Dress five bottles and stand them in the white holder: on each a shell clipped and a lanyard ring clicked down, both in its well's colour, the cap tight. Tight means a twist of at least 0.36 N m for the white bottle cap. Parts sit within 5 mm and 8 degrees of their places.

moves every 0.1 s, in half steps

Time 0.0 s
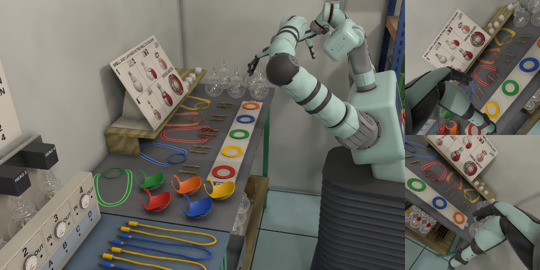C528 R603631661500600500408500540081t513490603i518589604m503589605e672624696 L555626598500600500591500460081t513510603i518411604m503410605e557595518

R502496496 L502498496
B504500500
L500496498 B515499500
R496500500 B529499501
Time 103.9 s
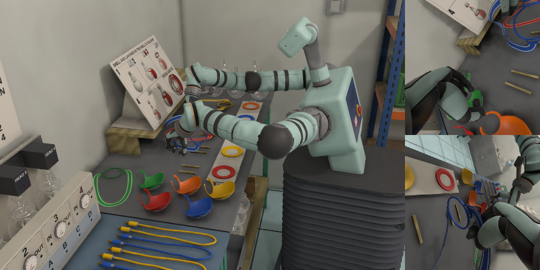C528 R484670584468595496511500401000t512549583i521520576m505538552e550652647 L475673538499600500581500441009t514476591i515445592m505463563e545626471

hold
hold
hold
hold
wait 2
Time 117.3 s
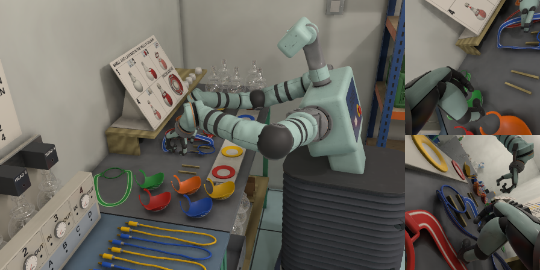C528 R484700605477592469497468405022t514515591i513563591m505537563e559679664 L475673538499600500581500441009t514476591i515445592m505463563e546626471

R505494510
R509492519
R509492523
R509490521
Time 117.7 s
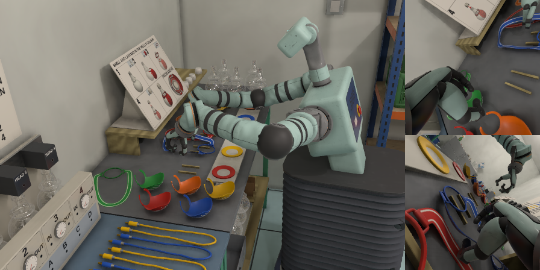C528 R485699608477592469497468405022t514515591i513563591m505537563e560680667 L475673538499600500581500441009t514476591i515445592m505463563e546626471

R507484516
R505480512
R505472508
R504466504
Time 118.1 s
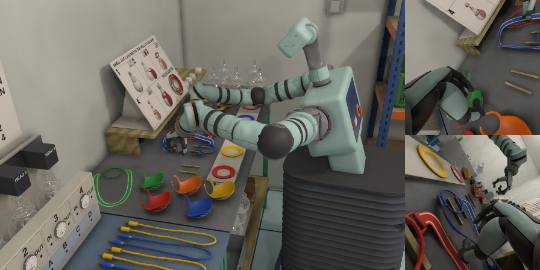C528 R486694611477592469497468405022t514515591i513563591m505537563e561678669 L475673538499600500581500441009t514476591i515445592m505463563e546626471

R504466502
R504464502500502500500
R508460504504510496500
R514456505510518493500
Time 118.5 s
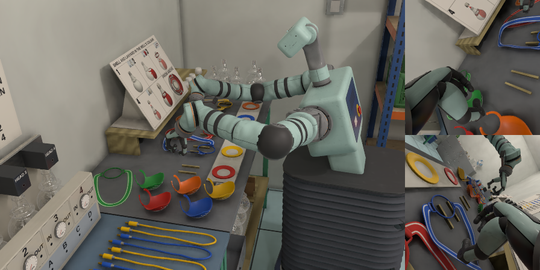C528 R487688611478593471494469405022t514515591i513563591m505537563e560674671 L475673538499600500581500441009t514476591i515445592m505463563e546626471

R516454505513524491500
R516452505513528489500
R516450505515528489500
R516456505515526489500
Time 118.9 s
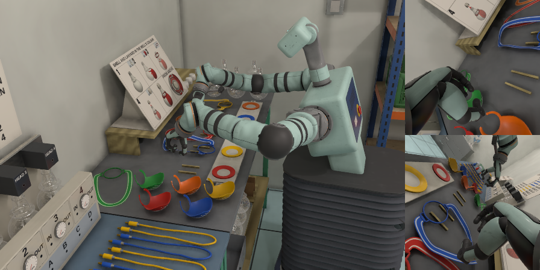C528 R490677613481598488470483406022t514515591i513563591m505537563e560665677 L475673538499600500581500441009t514476591i515445592m505463563e546626471

R512472505508516495500
hold
hold
hold
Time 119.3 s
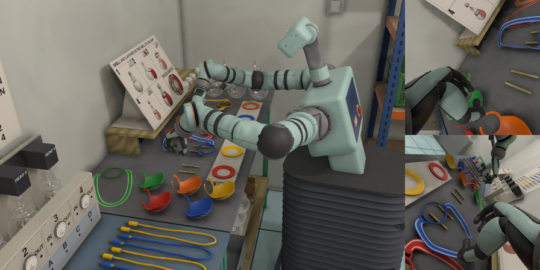C528 R491675613482598491465485407022t514515591i513563591m505537563e560662678 L475673538499600500581500441009t514476591i515445592m505463563e546626471

R506496496500516496500t500503500i500497500 L475500508500496498500
R511498491502534492500t500505500i500495500 L447504515500494496500
R515506481501546490500 L429508520500492496500
R522510469499552490500i501495500 L416510523500490500500
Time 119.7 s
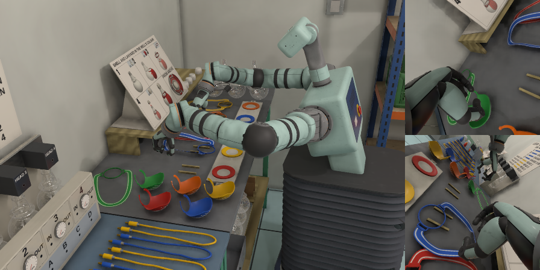C528 R493676610487599496440489421016t514519591i514559591m505537563e560660679 L462674542503600500584498445009t514476591i515445592m505463563e536628476

R533516460497558490500t500502500i500495500 L406508526502488502500
R539520456497562490500 L402506526504486502500
R543516457497562490500t500502500i500498500 L402508526502484502500
R543514459497562490500t501503500 L404508524502484504500e433518576
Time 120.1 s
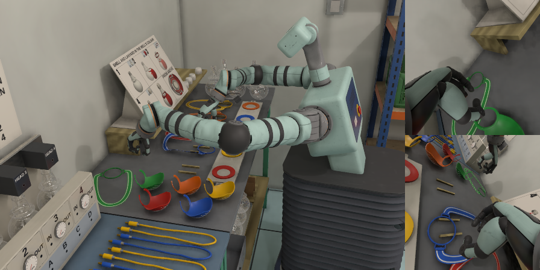C528 R500680602493600499413493451012t514521591i514555591m505537563e558654677 L443677546503600502588498453009t514476591i515445592m505463563e521632490

R538512464497560492500t500500499i500499500 L412510523502484504500
R532510472498556494500t501502499i501496499m500500498 L420510523500484504500
R523512479500550494500t500499500i500499500m500500499 L431518520498484506500
R517512485500544496500t500502500i500498499 L445526517496484506500
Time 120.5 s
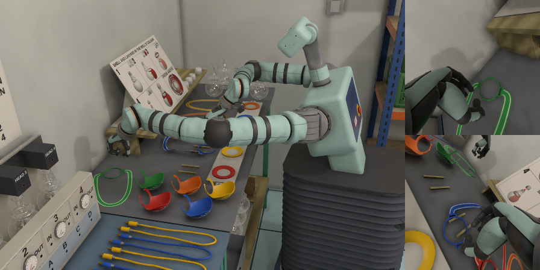C528 R507684595498600500400498496009t514523590i515553591m505537561e554647668 L422681551502600503594499465009t514476591i515445592m505463563e510636506

R510514493500538498500i499502501m500500501 L465534512494486504500
R506516496500530498500t500501500 L483540509494490504500
R506524498500516498500 L494538504498494504500
R504532500500506498500 L500530500
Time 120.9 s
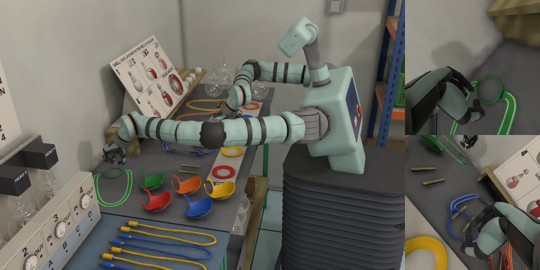C528 R508690594499600500401499515009t514524590i514555592m505537562e552644663 L418690553501600501596500471009t514476591i515445592m505463563e507641513

R504520500 L504516500
hold
hold
hold
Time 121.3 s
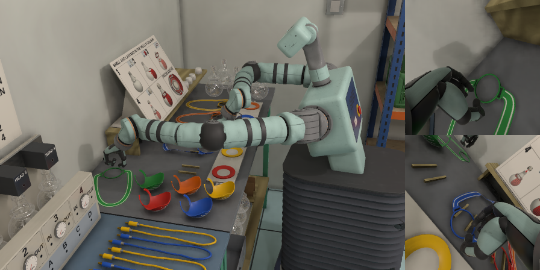C528 R508692594500600500401500515009t514524590i514555592m505537562e552646662 L418692553500600501596500471009t514476591i515445592m505463563e507642512

hold
hold
hold
L506494500
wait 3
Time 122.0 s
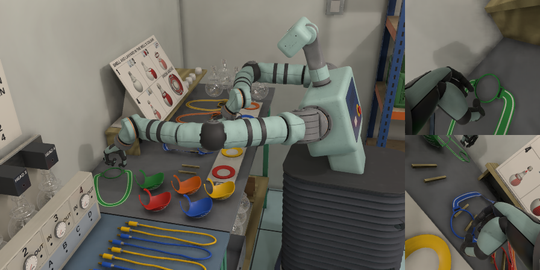C528 R508692594500600500401500515009t514524590i514555592m505537562e552646662 L418692553500600501596500471009t514476591i515445592m505463563e507642512

R500518502 L504518500500504500500
R498540504 L506538500498510500500
R498542504 L506540502500510500500
R500534502 L506532502500506500500
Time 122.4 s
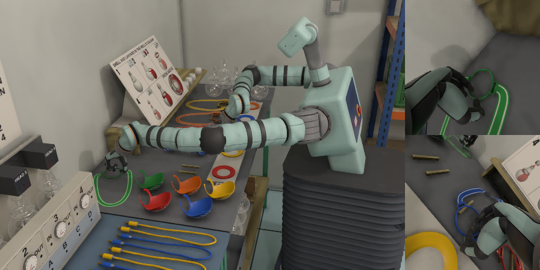C528 R507699594500600500401500515009t514524590i514555592m505537562e552651663 L419699553500600500594500466009t514476591i515445592m505463563e507646512

R502524500 L506522500
R504516500 L506514500e497508512
hold
hold
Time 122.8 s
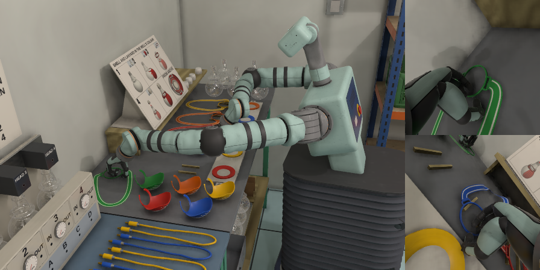C528 R507702594500600500401500515008t514525589i514555592m505537562e553653662 L419703553500600500594500465009t514476591i515445592m505463563e507647512

R502506500t500498502
Rt501498502 L502498500i499500500
Rt501498502
R498504502t501497502 Li499499500
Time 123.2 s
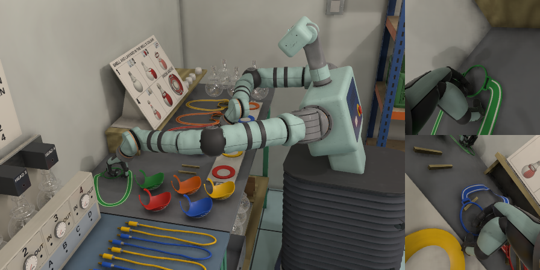C528 R507702594500600500401500515008t514525589i514555592m505537562e552653662 L419703553500600500594500465009t514476591i515446591m505463563e507647513

R494502504t501497503
R496504504
R500506502
Rt501499501
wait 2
R502500500t500501499i500499499
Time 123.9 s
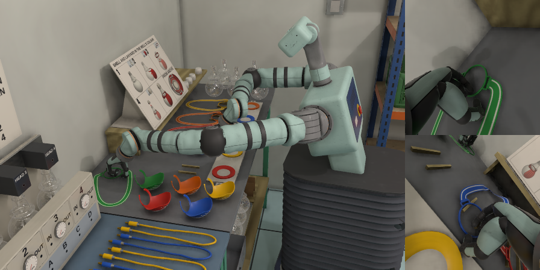C528 R506702595501600500401501515010t514523591i514555592m505537562e553653662 L419703552500600500594500465009t514476591i515445591m505463563e507647513

R504496500t500504498i500496498m500500499
R504494500t500506497i501494497m500500497 Li499499501
Rt501507498i501494498
R502498500m500500497
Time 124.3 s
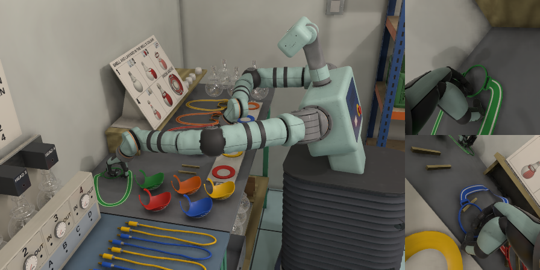C528 R506702595500600500401500515003t515528589i515550590m505537560e552653662 L419703552500600500594500465009t514476591i515445591m505463563e507647512

R502502502t500498502i500502502m500500502
R502504502t500496502i500502502m500500503
R502504500t499497502i499503502
R504504500
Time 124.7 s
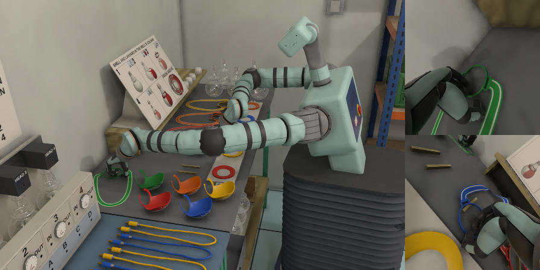C528 R506702595500600500401500515003t515528590i515551591m505536562e552653662 L419703552500600500594500465009t514476591i514445592m505463563e507647512

Rt499498501
Rt500497502
hold
R504498500t500494502i500502500 Lt500497500i500502501
R504474500500496502500t499492502i500503500 Lt500495500i500505500
R504450500500490502500t499492502
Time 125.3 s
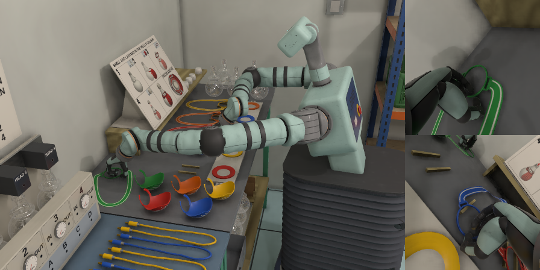C528 R506699595499600500401499513009t514523591i515554592m505536562e552652663 L419703553500600500594500465005t515473591i515448592m505463562e507647513

R502456498502474502500t500498500 Li501505500
R500480494502454502500t500501499 Li500505500
R501494492504444502500
R501498490506440502500t500502500 Lt500498500i500505500
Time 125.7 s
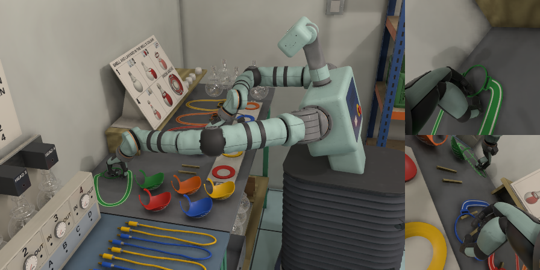C528 R506695593498600503403498477010t514523591i515555592m505536562e554653667 L419703552500600500594500465000t515471591i515452591m505463562e507647512

R503498488508438502500t500501500 Lt500497500i501505500
R505496488508436502500 Lt500496500
R505492488508436501500 Lt500496500i500503500
R505492490508438499500 Lt500500499i500501499
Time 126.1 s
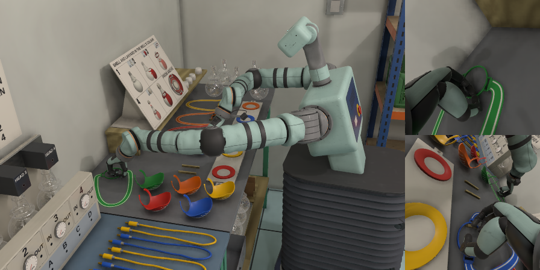C528 R506694590494600507425500434009t514524591i515555592m505536562e555656670 L419703552500600500594500465000t514469591i516455592m505463562e507647512

R505488490508438499500 Lt501498498i501503498m500500499
R503488490508438497500e495512486 Lt501495496i501505496m501500497
R499486490506438494500 Li501505497
R495486490502438494500 Li501505497m500500497
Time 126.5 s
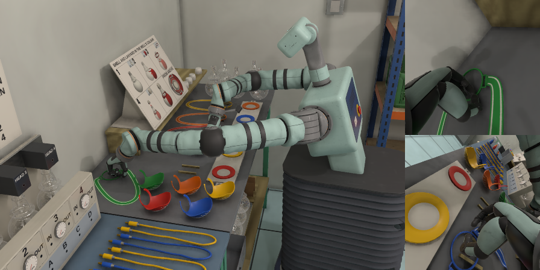C528 R506692588493599510458506409009t514524591i515555592m505536562e554658667 L419703552500600500594500465000t515468590i516456591m505463560e507647512

R493488492500442494500 Li501505498m500500497
R492494494498446494500
R490496495496452494500 Lm500500497
R492500498494456494500
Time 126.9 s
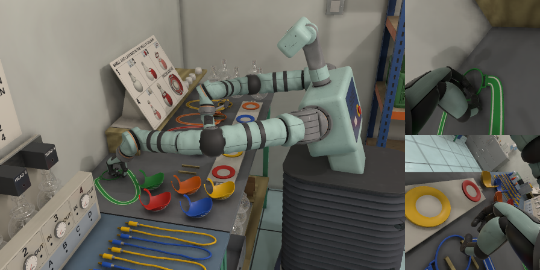C528 R503691586496600505503505400009t514524591i515555592m505536562e552659659 L419703552500600500594500465000t515468590i517457591m505463557e507647512

R494502498494462494500
R496504500494470494500 Lm500500498
R500508500494478496500
R502508500496486498500
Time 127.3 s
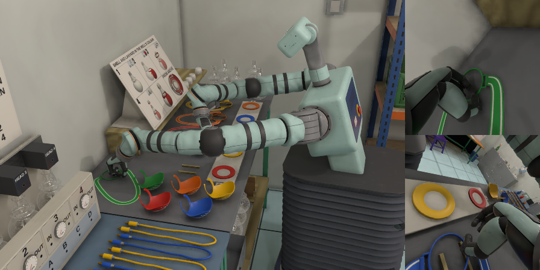C528 R502693585500600500525500403009t514524591i515555592m505536562e551660651 L419703552500600500594500465000t515468590i517457591m505463554e507647512

R502504502498492500500 Lt501495498m500499498
R504500502
hold
hold
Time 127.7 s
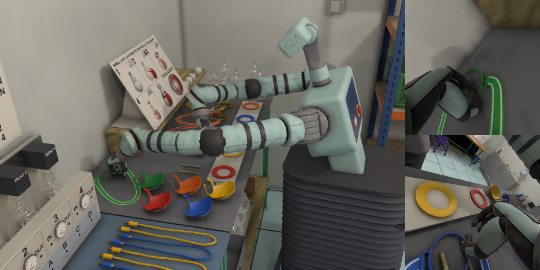C528 R502694586500600499527499404009t514524591i515555592m505536562e551660651 L419703552500600500594500465000t515468590i517456591m505462553e507647512

R504508502 L506492504500508500500
R504516502 L505488508500518500500
R504518500 L507488512500522500500i501506496
R506518500 L511490515500524500500
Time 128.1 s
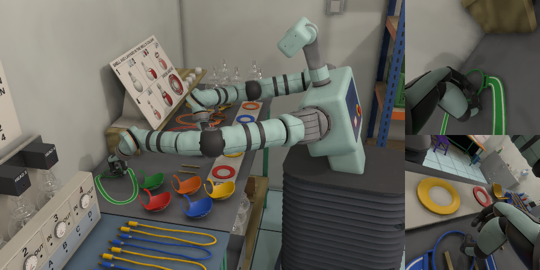C528 R502697586500600499527499404009t514524591i515555592m505536562e551663651 L419702554501600500589499455000t515468590i517457591m505462553e506648513

R508516501 L515492517500524502500
R506512502 L515492519500526502500
R504510502 L515492519500526500500t500496499i499505497
R504510502 L517496523500526498500t500498500i498503498
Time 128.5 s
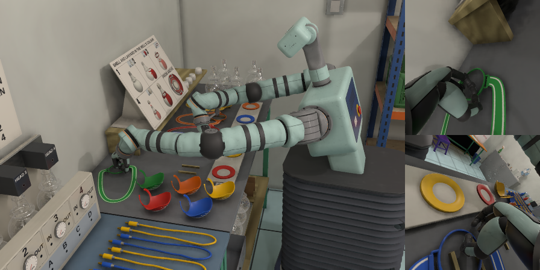C528 R503701586500600499527499404009t514524591i515555592m505536562e552665651 L422701558500600500577500436000t515468590i518457591m505462553e506649513

R504508500 L518496525502526500500m500500501
R504504500 L520496527502524500500m500501502
L522496525500524500500
L525496520500526500500m500500502
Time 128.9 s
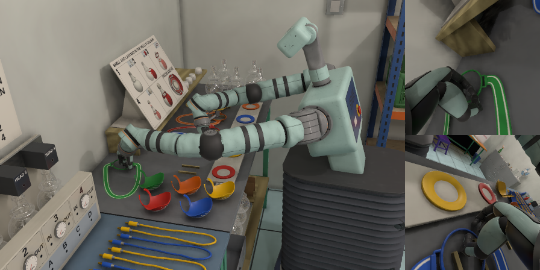C528 R503703586500600499527499404009t514524591i515555592m505536562e552666651 L425701563500600500565500424000t515468591i516457591m505463554e506651515

L531496514500526500500t501496498
L533494512500526500500
L535494510500526500500
L534496508500522500500t501495498i501504498m500500499e498500498
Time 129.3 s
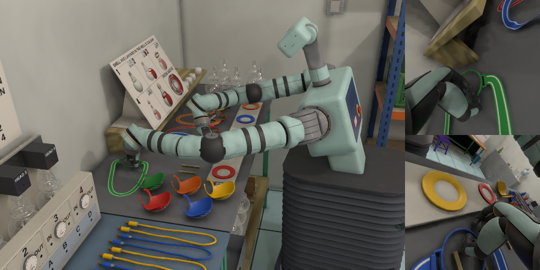C528 R503703586500600499527499404009t514524591i515555592m505536562e552666651 L432701566500600500547500412000t515468591i516457591m505463555e507652512

L520496505500514500500
L508496502t501494497i501505497m500500498
hold
L504496500
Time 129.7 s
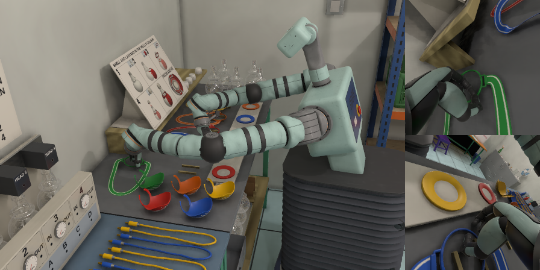C528 R503703586500600499527499404009t514524591i515555592m505536562e552666651 L433701567500600500543500410000t515468591i516457591m505463553e507652512

hold
hold
Rt500502500i500497500 L506496498500514500500i501506497
Rt500504500i500495500 L508496495500526500500t500493497
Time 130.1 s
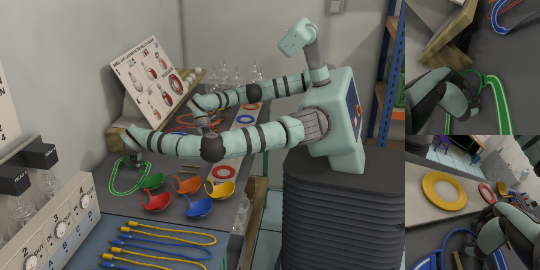C528 R503703586500600499527499404008t514525591i515554592m505536562e552666651 L434701566500600500536500407000t515468591i516457591m505463553e507652513

Rt500504500i500495500 L510496493500530500500i501506496
Rt500503500i500495500 L510496493500532500500t500493496m500499499
Rt500502500i501495500 L510496493500530500500t501493496
Rt500502500i501495500 L514496493500530500500t501494497i501506497
